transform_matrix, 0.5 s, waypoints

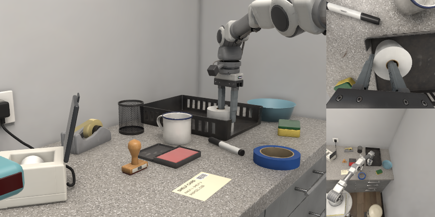R 587 -409 60, 1 -1 -100, 99 -17 1, 32. Camera 58 560 333, 61 -76 -22, -78 -63 0
matrix: 0.172 0.985 0.008 0.587 0.985 -0.171 -0.007 -0.409 -0.005 0.009 -1.000 0.060; gripper: 0.032

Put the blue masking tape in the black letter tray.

matrix: 0.171 0.985 0.005 0.587 0.985 -0.171 -0.002 -0.409 -0.002 0.005 -1.000 0.058; gripper: 0.047
